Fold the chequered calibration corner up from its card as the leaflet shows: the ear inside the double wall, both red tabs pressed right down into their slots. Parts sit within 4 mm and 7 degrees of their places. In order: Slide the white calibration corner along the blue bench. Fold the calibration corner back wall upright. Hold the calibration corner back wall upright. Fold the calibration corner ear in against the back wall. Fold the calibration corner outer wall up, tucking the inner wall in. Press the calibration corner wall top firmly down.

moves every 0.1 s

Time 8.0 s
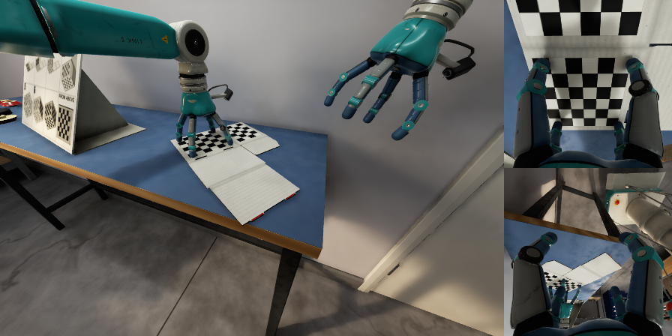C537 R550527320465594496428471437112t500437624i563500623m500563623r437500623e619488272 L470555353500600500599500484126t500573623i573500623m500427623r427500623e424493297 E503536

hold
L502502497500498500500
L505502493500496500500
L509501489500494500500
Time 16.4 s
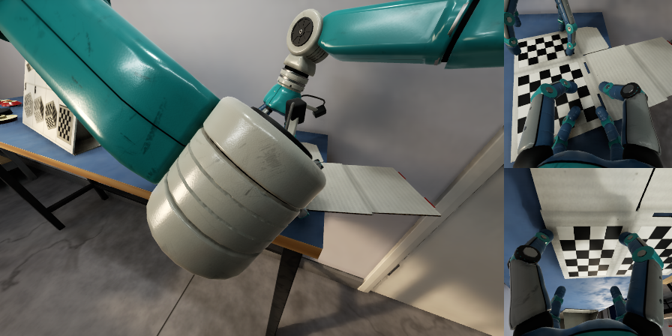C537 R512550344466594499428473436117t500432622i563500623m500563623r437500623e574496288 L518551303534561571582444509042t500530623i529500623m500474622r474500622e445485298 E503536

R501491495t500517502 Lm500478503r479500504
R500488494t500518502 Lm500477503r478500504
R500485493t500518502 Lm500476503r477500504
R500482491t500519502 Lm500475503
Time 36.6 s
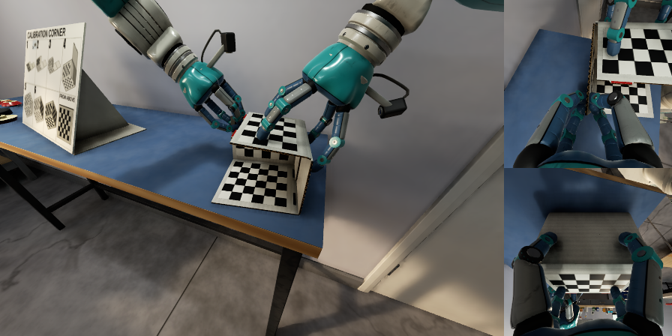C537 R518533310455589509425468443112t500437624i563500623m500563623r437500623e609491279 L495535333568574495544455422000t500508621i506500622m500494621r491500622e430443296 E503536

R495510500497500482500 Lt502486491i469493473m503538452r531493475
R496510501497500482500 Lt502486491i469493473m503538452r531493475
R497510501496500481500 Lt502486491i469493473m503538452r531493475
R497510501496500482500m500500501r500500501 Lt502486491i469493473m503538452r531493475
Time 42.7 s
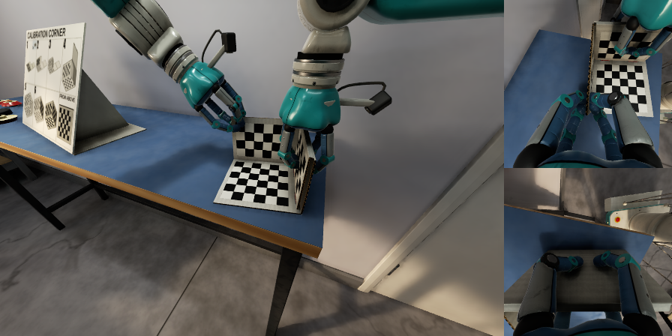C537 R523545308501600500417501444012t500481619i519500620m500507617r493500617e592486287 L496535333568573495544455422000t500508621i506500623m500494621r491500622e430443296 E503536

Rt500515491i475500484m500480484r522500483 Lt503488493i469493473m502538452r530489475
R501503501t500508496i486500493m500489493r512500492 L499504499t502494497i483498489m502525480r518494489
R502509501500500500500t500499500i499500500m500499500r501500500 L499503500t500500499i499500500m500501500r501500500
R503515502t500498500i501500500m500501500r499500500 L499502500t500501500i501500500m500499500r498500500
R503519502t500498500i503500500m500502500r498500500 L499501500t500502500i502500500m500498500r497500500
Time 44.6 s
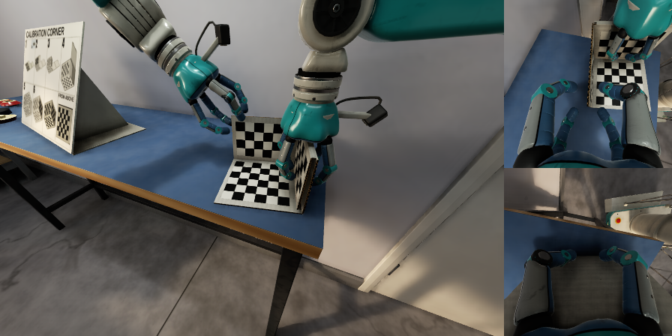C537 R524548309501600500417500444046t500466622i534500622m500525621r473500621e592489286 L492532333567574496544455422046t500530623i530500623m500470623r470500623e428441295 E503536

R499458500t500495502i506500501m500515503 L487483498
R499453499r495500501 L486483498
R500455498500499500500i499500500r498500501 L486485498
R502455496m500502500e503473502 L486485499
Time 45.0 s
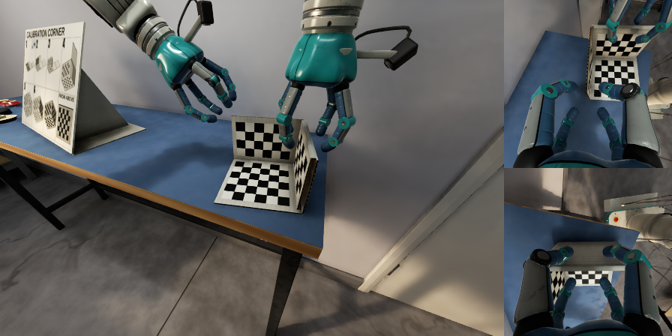C537 R524529309500600500418501443058t500464623i537500623m500535623r464500623e593479288 L487526333567574496544455422046t500530623i530500623m500470623r470500623e425435292 E503536

R504455493 L487484500
R508458487m500501500 L487484499
R511463484 L488485499
R509478488 L492491499
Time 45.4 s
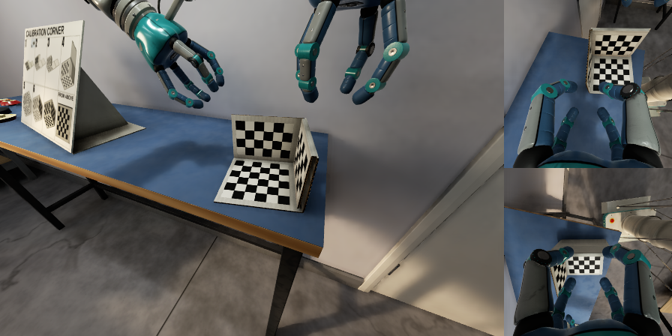C537 R527512304500600501418501443059t500464623i536500623m500536623r464500623e596468287 L481519333567574496544455422046t500530623i530500623m500470623r470500623e421430289 E503536

hold
hold
hold
hold
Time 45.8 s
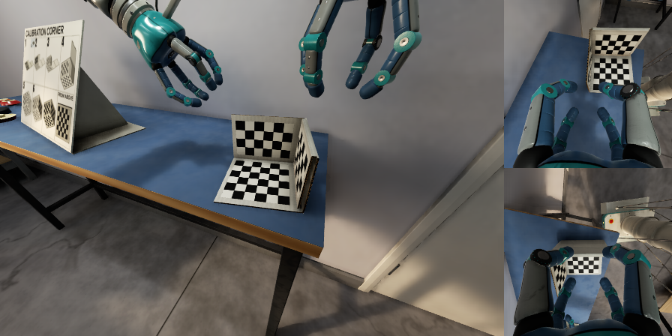C537 R528512303501600500418501443059t500464623i536500623m500536623r464500623e597468286 L481519333567574496544455422046t500530623i530500623m500470623r470500623e421430289 E503536

hold
R500498498 L500498498
hold
hold
hold
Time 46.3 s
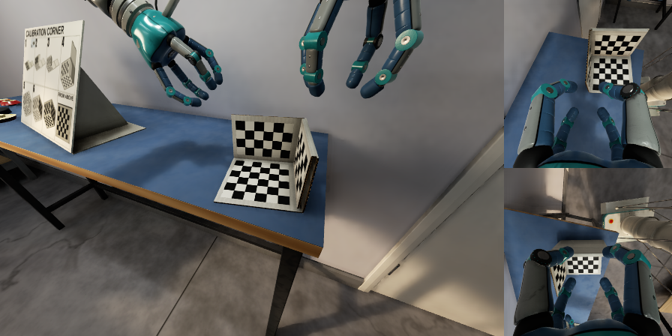C537 R528511303501600500418501443059t500464623i536500623m500536623r464500623e597467286 L481519333567574496544455422046t500530623i530500623m500470623r470500623e421429289 E503536

hold
hold
hold
hold
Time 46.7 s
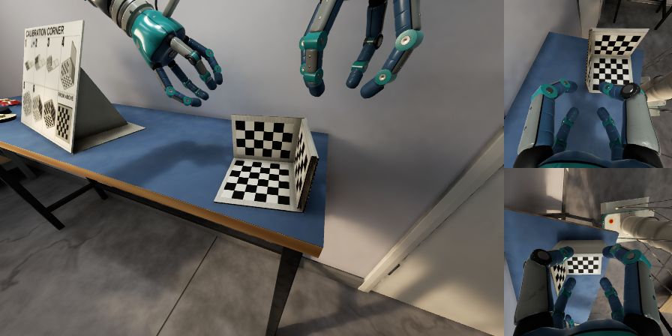C537 R528511303501600500418501443059t500464623i536500623m500536623r464500623e597467286 L481519333567574496544455422046t500530623i530500623m500470623r470500623e421429288 E503536

hold
hold
hold
hold
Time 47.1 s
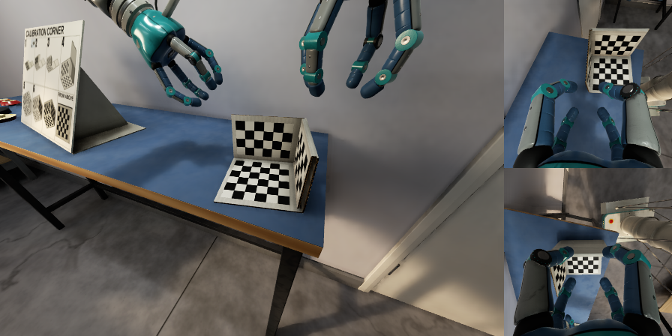C537 R528511303501600500418501443059t500464623i536500623m500536623r464500623e597467286 L481519333567574496544455422046t500530623i530500623m500470623r470500623e421429289 E503536

done
